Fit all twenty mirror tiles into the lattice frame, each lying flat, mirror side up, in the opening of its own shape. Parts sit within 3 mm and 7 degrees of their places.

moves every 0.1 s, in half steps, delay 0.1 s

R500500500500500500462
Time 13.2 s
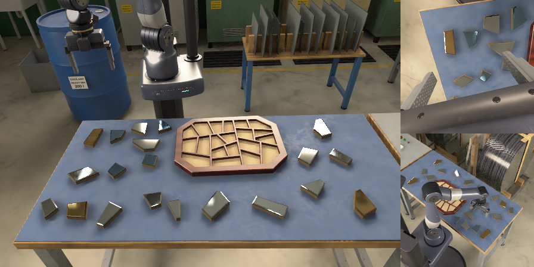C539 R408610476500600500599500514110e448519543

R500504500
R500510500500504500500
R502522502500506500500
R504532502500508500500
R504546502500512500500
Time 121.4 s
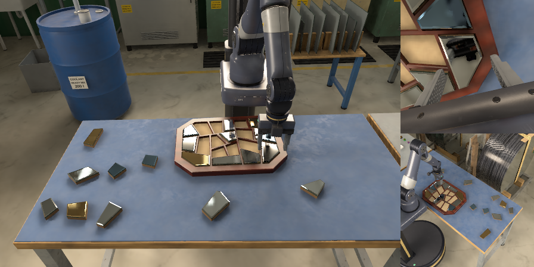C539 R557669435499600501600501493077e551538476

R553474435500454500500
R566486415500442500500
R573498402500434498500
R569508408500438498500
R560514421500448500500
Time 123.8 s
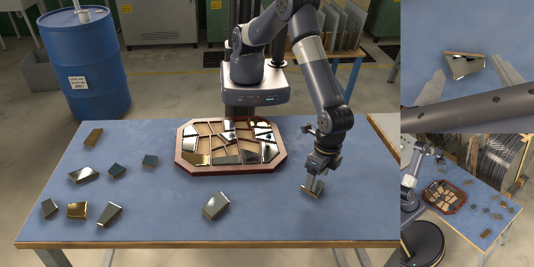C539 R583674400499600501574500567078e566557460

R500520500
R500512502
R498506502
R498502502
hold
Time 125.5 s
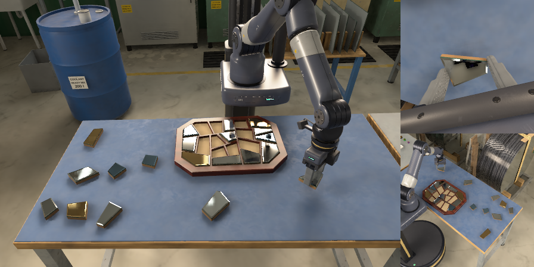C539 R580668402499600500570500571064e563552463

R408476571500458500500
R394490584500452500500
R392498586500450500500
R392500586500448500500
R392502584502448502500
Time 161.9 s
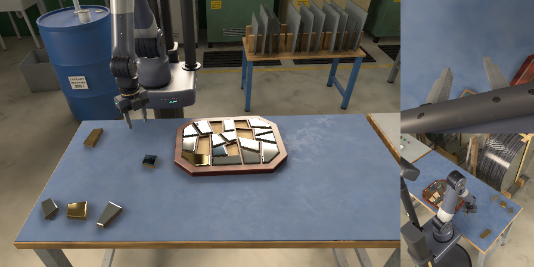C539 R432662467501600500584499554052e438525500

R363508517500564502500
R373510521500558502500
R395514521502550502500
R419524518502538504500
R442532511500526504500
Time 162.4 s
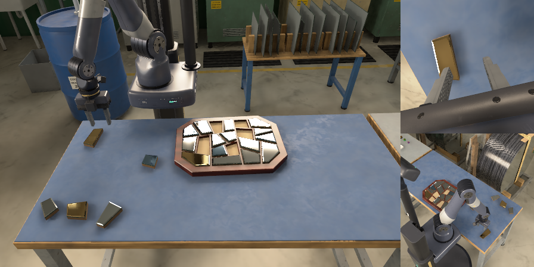C539 R397664472502600500600498501052e419529501

R464530506500516502500
R480520505500510502500
R492510502
hold
hold
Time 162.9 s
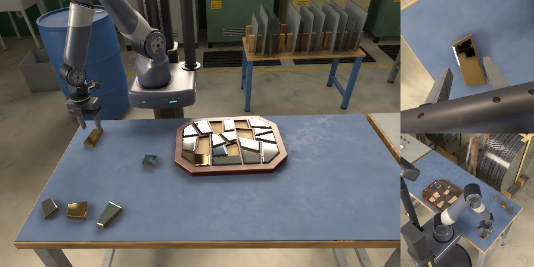C539 R388670474500600500599500486052e411534498

hold
hold
hold
R502500500
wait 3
R502512498
R502522496
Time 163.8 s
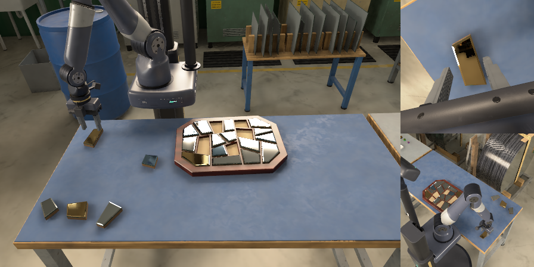C539 R388671474500600500599500486052e411534498

R500526496
R500526498
R500522500
R500516500
hold
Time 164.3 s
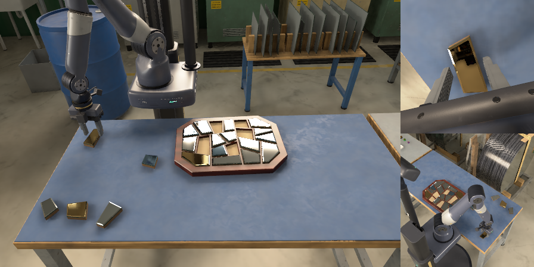C539 R389677473500600500599500486052e407538493

hold
R500500500500500500478
hold
hold
hold
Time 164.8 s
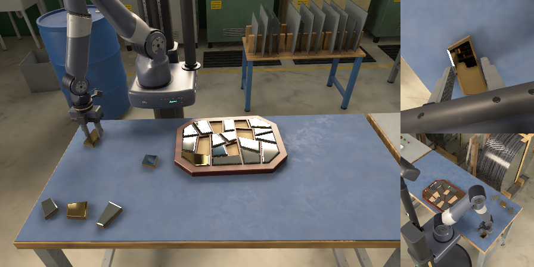C539 R388678473500600500599500486040e406539492

hold
hold
R502486502
R504468502
R520442499
R542424494
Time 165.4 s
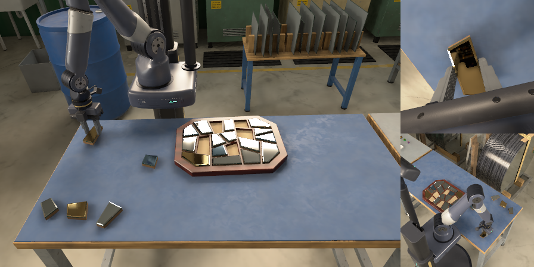C539 R389674473500600500599500486039e408537494

R567432489500498500500
R589450483
R613474476500498498500
R633488473500496498500
R641498475500496498500
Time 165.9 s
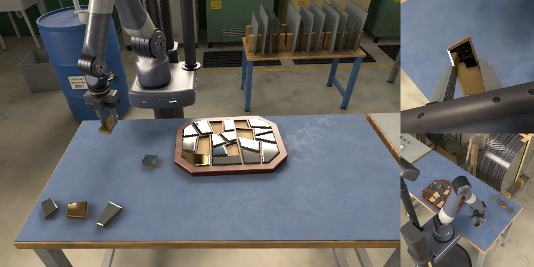C539 R413660468499600500599501487039e428526502

R643502477500496498500
R639500477
R637498475500498496500
R637502473498496496500
R637510473
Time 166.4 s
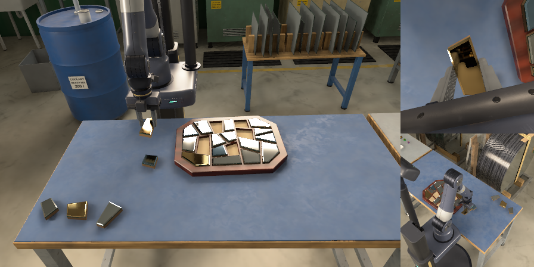C539 R451660461499600500600501491039e446525499

R637514475500496498500
R637514473
R621512476500498498500
R601510481500498498500
R577518484
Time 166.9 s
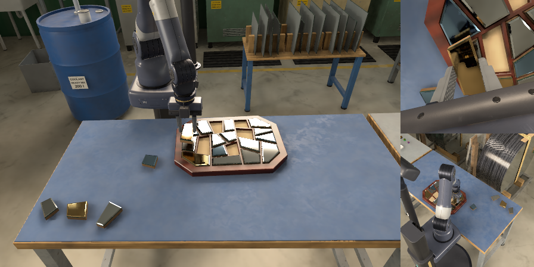C539 R486663454499600500600501493039e465531493

R556530489500498498500
R534530494
R520522497
R508510498
hold
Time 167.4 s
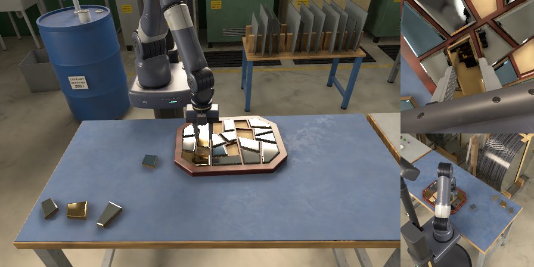C539 R498670452500600500600500494039e475537488

hold
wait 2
R496498502
hold
R496498500
hold
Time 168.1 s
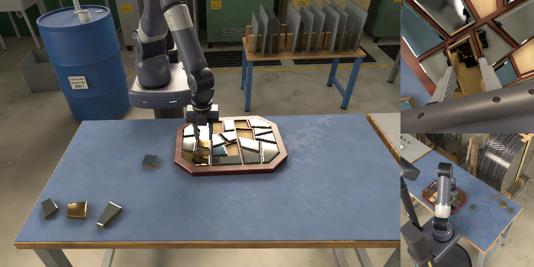C539 R498670452500600500600500494039e475537488

hold
hold
R498504502
R498512504
R500516504
R500514502
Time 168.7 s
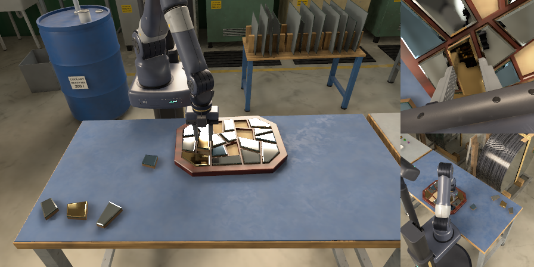C539 R497672452500600500600500494039e476538487

R498510500
R498508500
hold
hold
hold
R498498502500500500514
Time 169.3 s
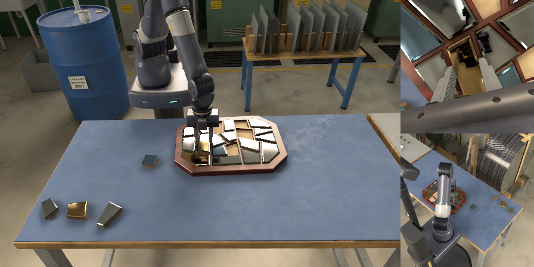C539 R498674452500600500600500495039e477540485

R498498502500500500504
hold
hold
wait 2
R498486500
R496472500500500498531
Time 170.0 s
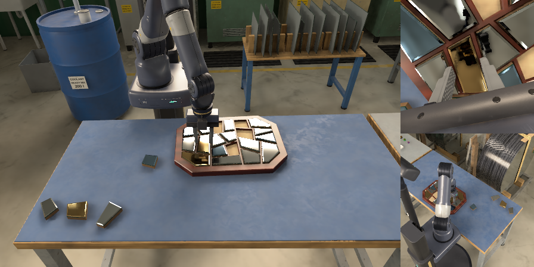C539 R497674452500600500600500495043e477540485

R482458493500502498500
R463450484500504500500
R442454469500508500500
R422468458500510500500
R401484445500514500500
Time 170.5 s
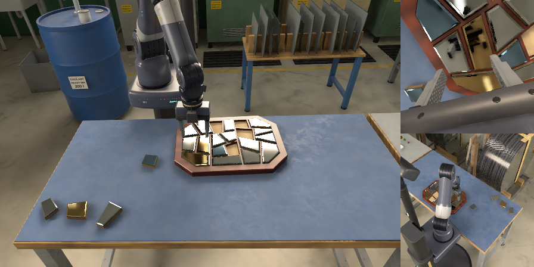C539 R488663447501600500600499490074e469534490

R387494438500516502500
R380498434500516502500
R382498434500516500500
R379498436500516500500
R377498436498516502500
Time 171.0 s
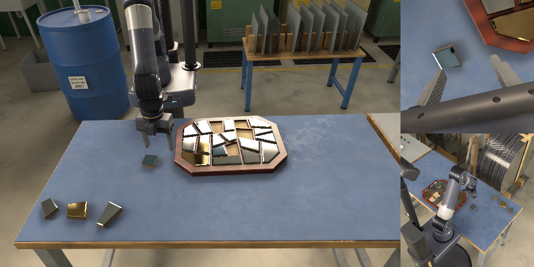C539 R457661430501600501597499476074e453535482

R377500438498516502500
R377502438500516502500
R379502436500516502500
R378502434498518502500
R380504434498518502500
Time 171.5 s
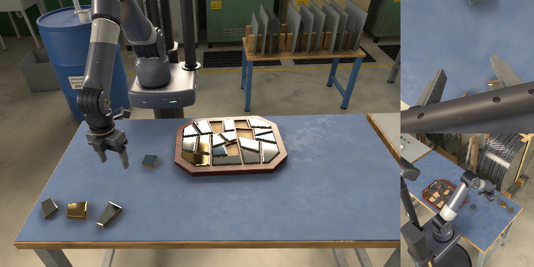C539 R424661412501600501592500461074e436543473

R385506436500516500500
R385508438500516500500
R385510438498516502500
R397510445498514502500
R413510452500512502500
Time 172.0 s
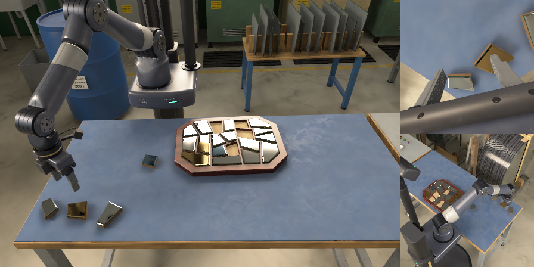C539 R392664395501600500585500447074e419559463

R432522463498508502500
R453532474498506500500
R471530485
R484522491
R494510496500502502500
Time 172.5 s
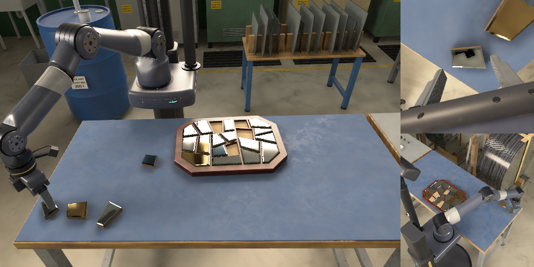C539 R377670387501600500581500442074e410576457

hold
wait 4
R502498502
hold
R502498502
hold
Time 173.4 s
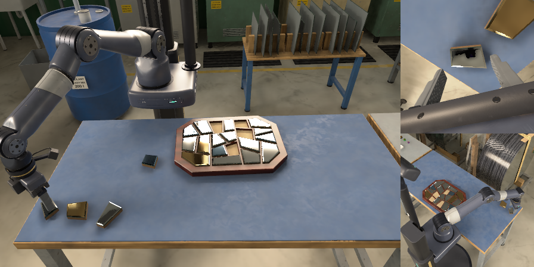C539 R377671386500600501581500441074e409578457

hold
R500508502
R500518502
R500524502
R500524500
R500520500
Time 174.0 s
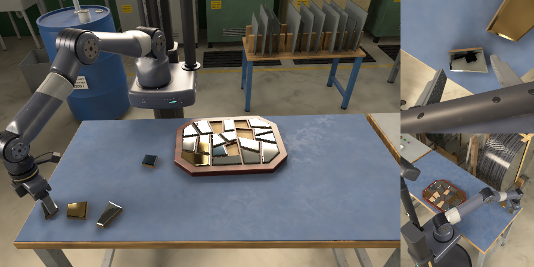C539 R377675386500600501581500441074e409580456

R500514500
hold
hold
R500498502498500500478
hold
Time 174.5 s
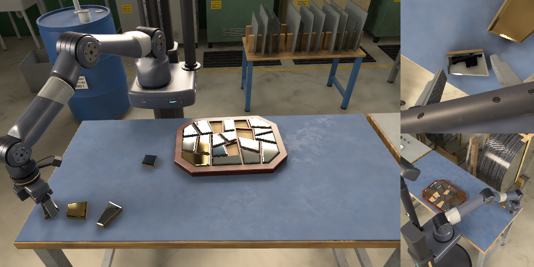C539 R377678386500600500581500441074e409582455

hold
hold
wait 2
R502486502
R504468504500498500500
R516438509500492500500
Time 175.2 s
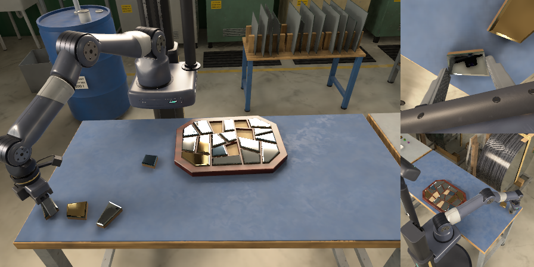C539 R377677386500600500581500441061e409581456

R535420518500482500500
R562426529500470500500
R586452536502458500500
R610476540502446500500
R627492548502436498500
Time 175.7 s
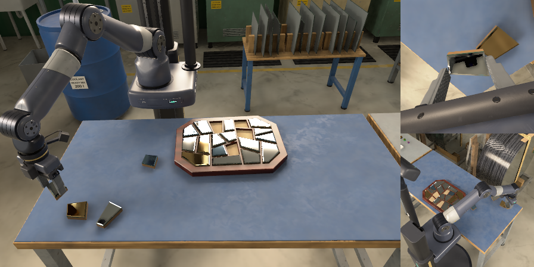C539 R390661391500600500592500461061e417562462

R633496551500434498500
R633494551500434500500
R633496551500434500500
R629502553502436498500
R631502555502434498500
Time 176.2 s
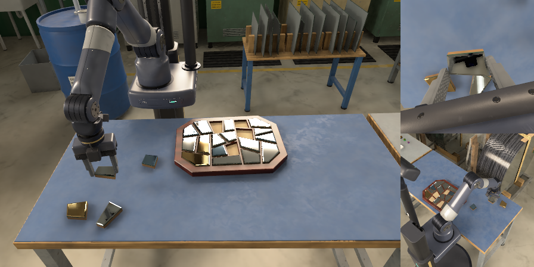C539 R426660405499600500598501522061e435547469

R631502553500434500500
R633500551500434500500
R633500549502434498500
R633502547502434498500
R633504545500434498500
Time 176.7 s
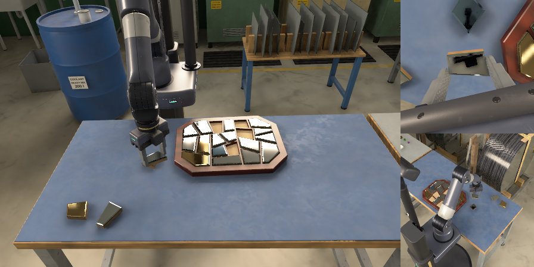C539 R462661419499600500565500576061e454540476

R629504549500436498500
R627504556500434498500
R629506555500434498500
R627508550500436500500
R618508544500442500500
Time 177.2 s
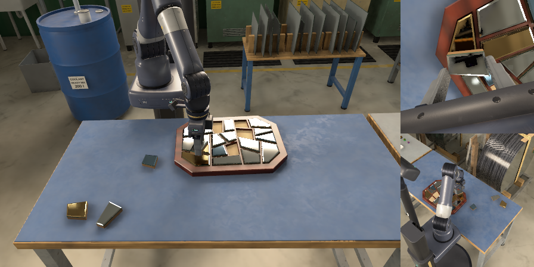C539 R498662433500600500508500600061e472540482

R600508539502450498500
R574518530502464498500
R553528521500474498500
R533528514500484498500
R516518507500490498500
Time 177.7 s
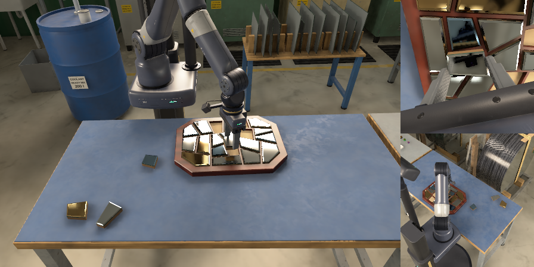C539 R523667442499600500466500594061e487545485

R506508504
R500502502
hold
hold
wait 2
R496498500
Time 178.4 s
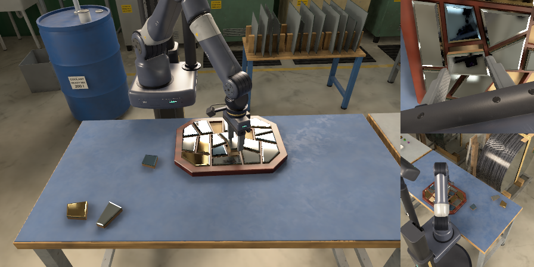C539 R526670443500600500462500592061e489547485

hold
hold
hold
R496506502
R496512502
R496514500
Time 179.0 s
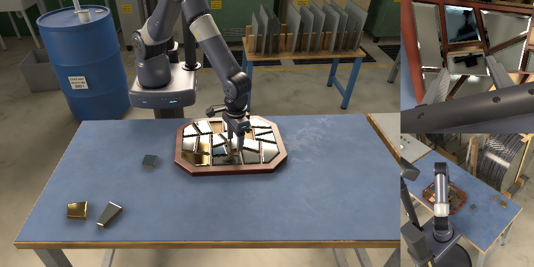C539 R525671443500600500462500592061e489547484

R498512500
R498508500
R498506502
hold
hold
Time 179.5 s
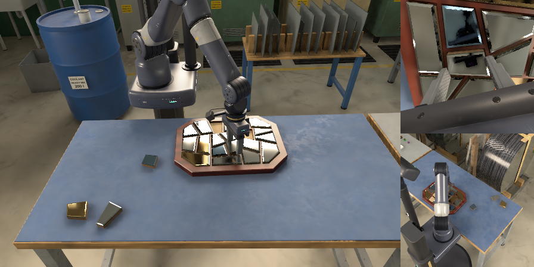C539 R525674443500600500462500593061e490549483

hold
R498498500500500500514
R498498500500500500504
hold
hold
hold
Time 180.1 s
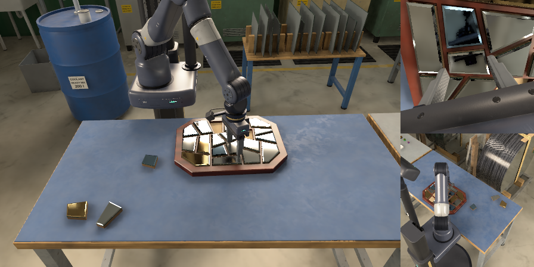C539 R525674443500600500462500593065e490549483

hold
R498486502
R496470500500500500523
R484456491500504500500
R467448482500508500500
R446454469500514500500
R428466456500518500500
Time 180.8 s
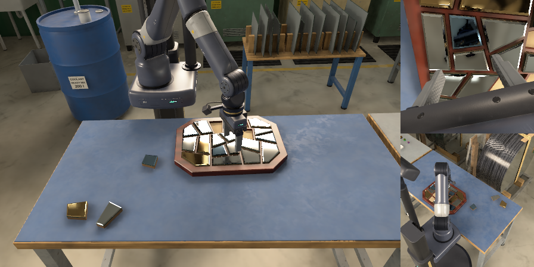C539 R521666441500600500465500594083e485544485

R407482443500524500500
R395494435500528500500
R386498432500528502500
R384498432498528502500
R386498432498528500500
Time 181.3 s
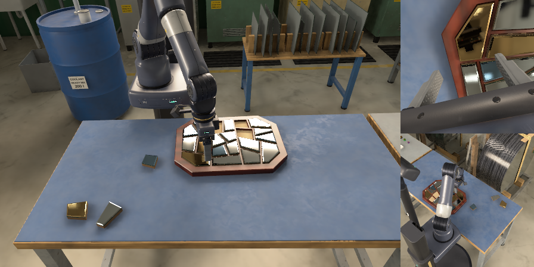C539 R496661425500600501487499599088e471542479

R392498431500528500500
R390500428500530502500
R388502430500530502500
R386504430498528500500
R384506428498528500500
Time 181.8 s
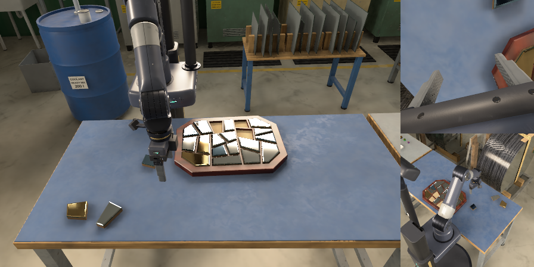C539 R466661405500600501515499599088e456547469

R388506430500528500500
R392506433500528502500
R405506441498526502500
R417510450498522500500
R438520461498516500500
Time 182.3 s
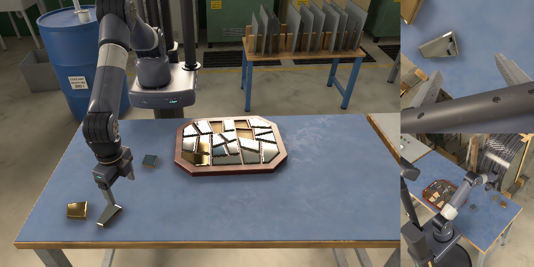C539 R436663386500600501540499592088e440560458

R454530470498512502500
R473528483500508502500
R486522493
R494510496
R498502500498500500500
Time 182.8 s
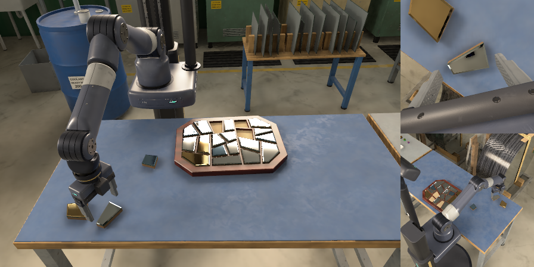C539 R424670379500600501549499587088e434571453

hold
hold
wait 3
R502498502
hold
hold
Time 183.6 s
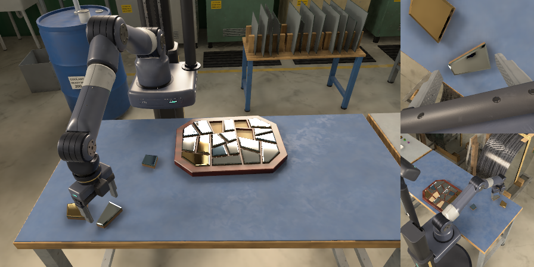C539 R424670379500600500549500587088e434571453

hold
R500510502
R500522504
R502528504
R502526502
R500520500
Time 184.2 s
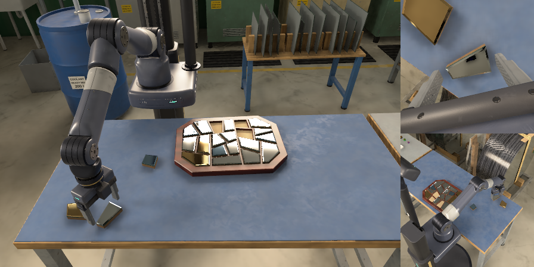C539 R425675379500600500549500587088e434573452

R500514502
R500506502
hold
R500498500500500500478
hold
